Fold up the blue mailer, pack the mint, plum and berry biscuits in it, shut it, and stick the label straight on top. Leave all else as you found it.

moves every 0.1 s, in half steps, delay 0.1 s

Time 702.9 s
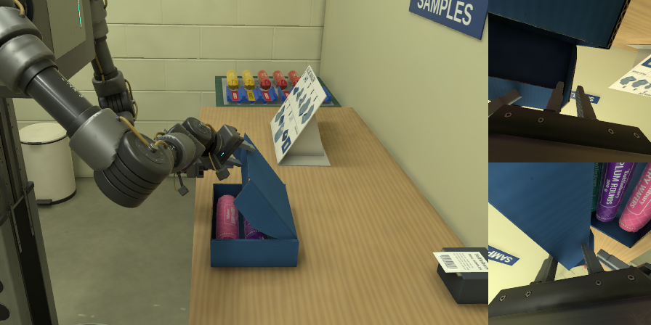C526 R507633542559549564439579497045e458591433 L495649566600500508492503600024e403624610

R452544496500500500497 L446484562511502519500e416482571
R450552496 L464484566514504524500
R454554497 L475484564516506528500
R462554496 L482486562516506531500
R471550498 L484490559515506530500
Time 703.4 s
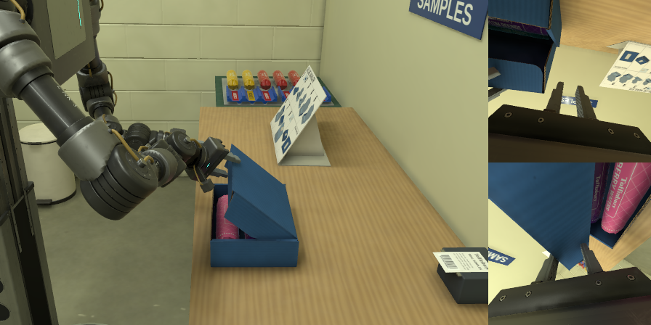C526 R496643542559549564439579497043e451598433 L482645581598518507495492600024e385619628

R474548497e478522508 L487490559514506531500
R478546498e483518509 L489490555515508530500
R484542498 L490490551513508526500
R488538499501500506500 L492492537508506519500
R493528499499500517500 L496496518504504511500
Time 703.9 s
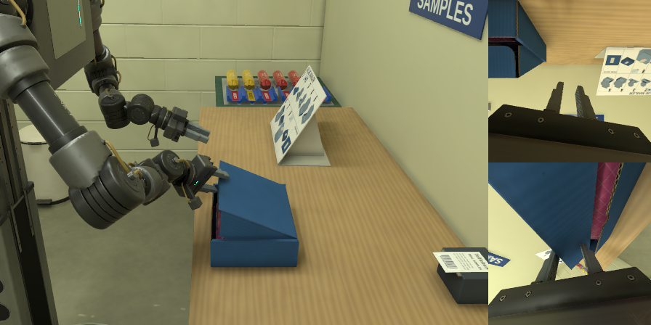C526 R490655542559548564439579497043e446603434 L478642596590543504506479598024e386609647

R496522499499502524507
R494518498499502524500
R491518498499500524508
R487518500498500532500
R487520500500500533500
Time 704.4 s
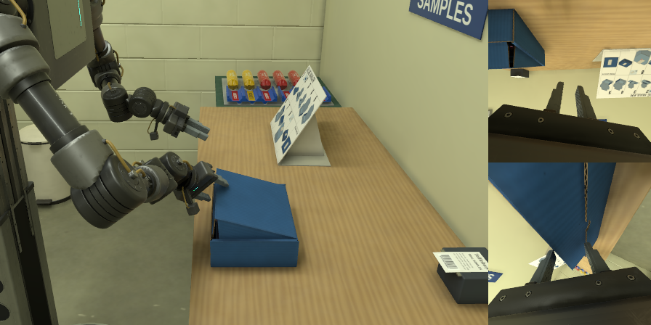C526 R488660541550559564426567497056e447602434 L477642598588547503508477597024e386607650

R487528500498500529500
R490534500498500519500
R493536499500500510500e501504511
R496534499
R498528499
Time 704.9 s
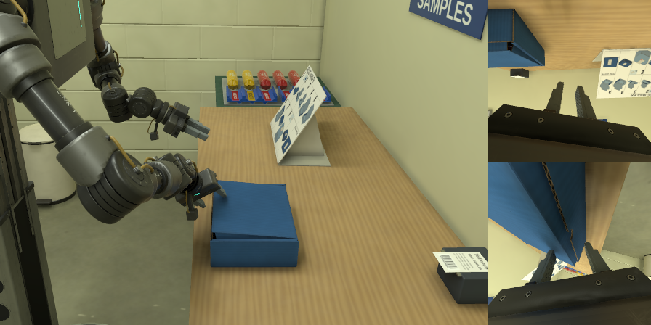C526 R485668541537568563414550497056e449601436 L477642598588547503508477597024e386607650

R500520500
R500510500
R500504500
hold
hold
hold
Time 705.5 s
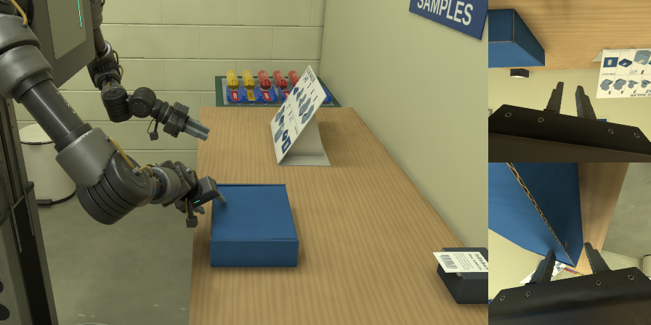C526 R485672541537568563414550497056e448603437 L477642598588547503508477597024e386607650

hold
L502500501
hold
L502500501
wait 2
R488480499
R479458494500502500500
R500444474505504497500
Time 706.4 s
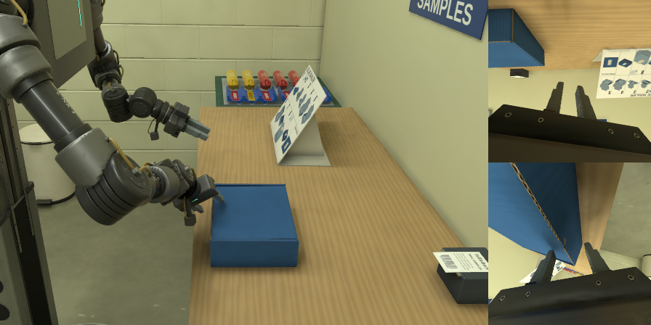C526 R483669541537568563414550497055e448602437 L478642599588547503508477597024e387607651

R524448450509506495500
R548456433512508491500
R560462427512510491500e495468438 L501500498
R559466425513510493500
R554464425517512495500
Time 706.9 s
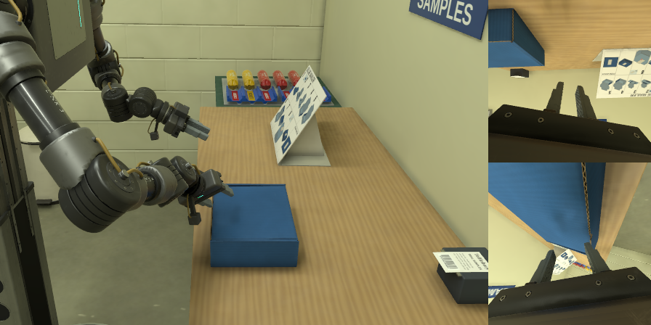C526 R493657526546560566417555507055e447597422 L478642598588547503508477597024e387607651

R542468437515512497500
R531472451512510497500
R517484472507506498500
hold
hold
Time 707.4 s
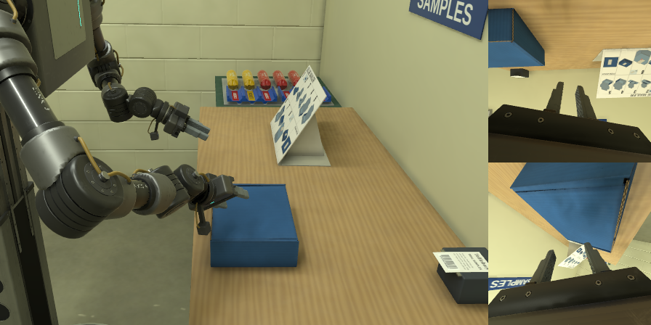C526 R501650513552552568419556519055e443592411 L478642598588547503508477597024e387607651

hold
B501500500
B507500504
B519500510
B533501518
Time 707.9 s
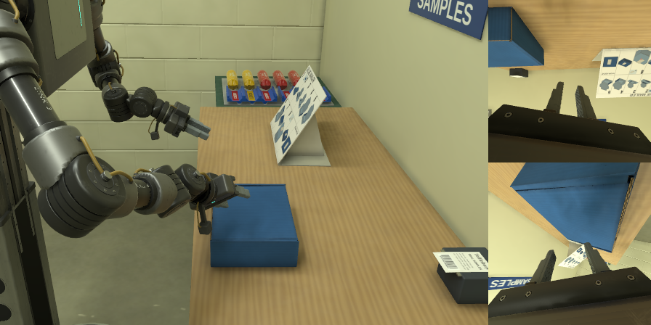C526 R502650514552552568419556519055e444592411 L478641599588547504508477597024e387607651

B546501525
R510506503502500501500 B555501530
B560502532
L499500502 B563502536
B561502533
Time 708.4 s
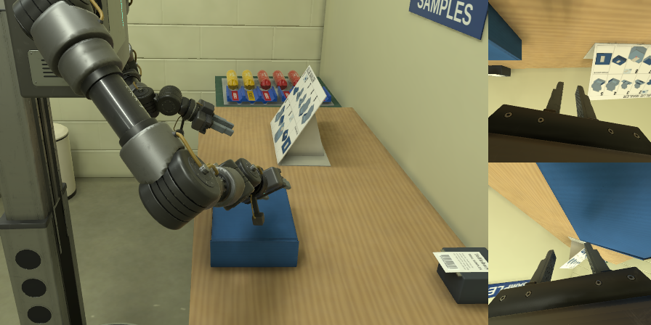C526 R531651530544552573418556511055e479592420 L498642611587547513497477597024e400607652

B556502530
B547501526
B536501519
R495496496 L497498498 B523500512
hold
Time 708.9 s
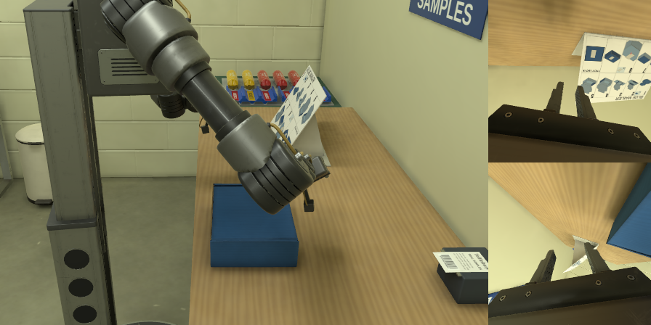C526 R556651546537552577417555503055e517592433 L515642625585547522488477597024e414606656

hold
hold
hold
hold
R508504496500500500485
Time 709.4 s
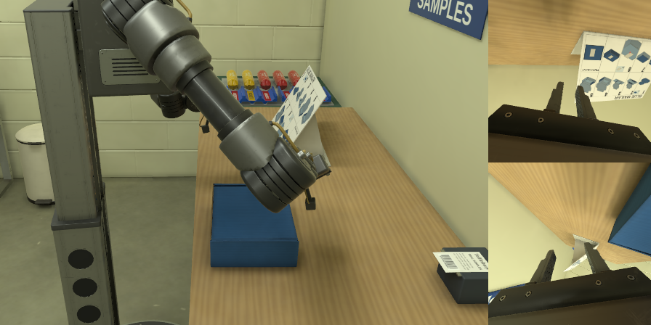C526 R555650546537552577417556503055e520592434 L515642624586547522488477597024e415607656

R524506473497504495500
R546510445495510491500
R562514424493512487500
R570516415491514483500
R575512411489514481500
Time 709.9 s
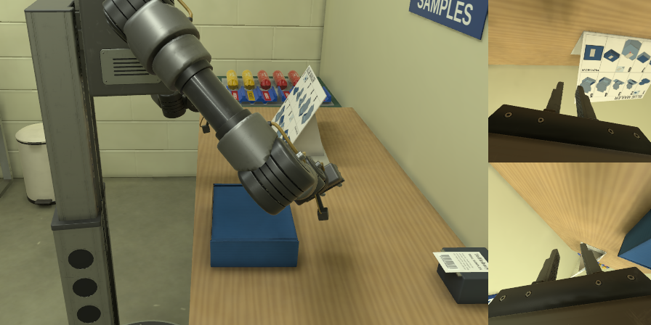C526 R566653534546552572422562505040e519591429 L515642625586547522488477597024e415607656

R572510409488514483500e495480471
R569504406488512483500
R566500407489512481500
R565496401488514480500
R562496401486514482500
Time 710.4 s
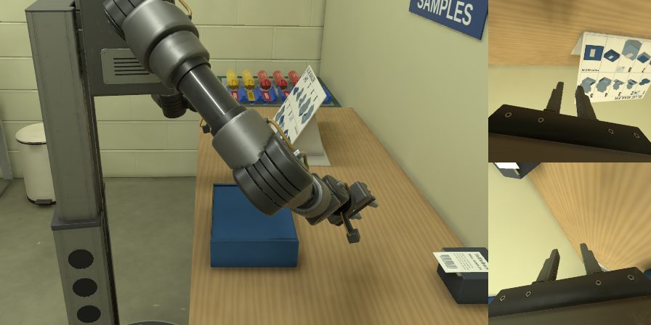C526 R585655510562550561434575507040e516586421 L515642625586547522488477597024e415606656

R563500404485512480500
R566504410486514479500e498496493
R562514424486514479500
R553518445489512481500
R531516471493508489500
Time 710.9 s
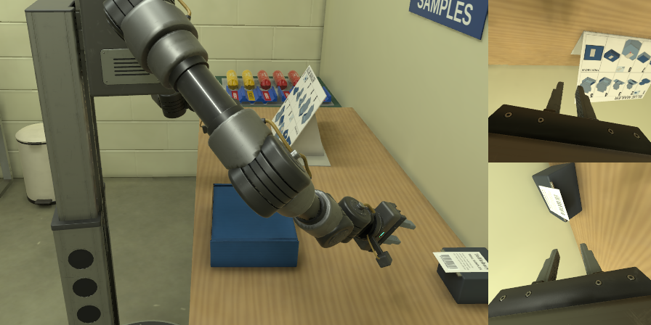C526 R601656487577544547449586503040e515585418 L515642625586547522488477597024e415606656

hold
hold
hold
hold
R513514493497500495500
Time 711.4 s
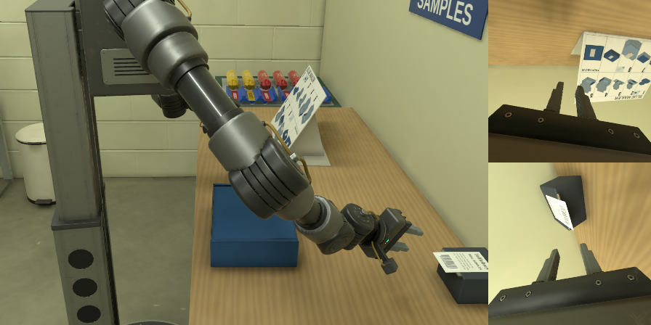C526 R604657484579542544452588503040e515587420 L515642625586547522488477597024e415606656

R528528487496500489500
R538538484494500488500
R542536485494500488500
R546530487495500491500
R547522492496500492500
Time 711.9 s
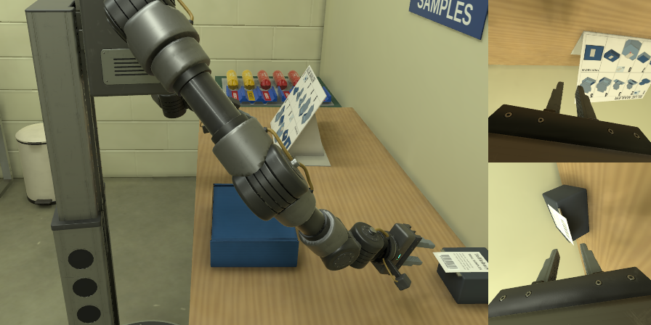C526 R612665481583536543460592499040e516593430 L515642625586547522488477597024e415607656

R544512496
R537506501
R533502500
R527500501
R514500501
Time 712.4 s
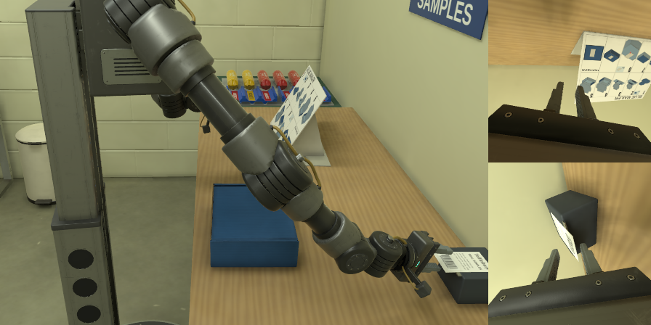C526 R623667480584535542463593498040e520598444 L515642625586547522488477597024e415607656

hold
hold
R500500497500500500460
hold
hold
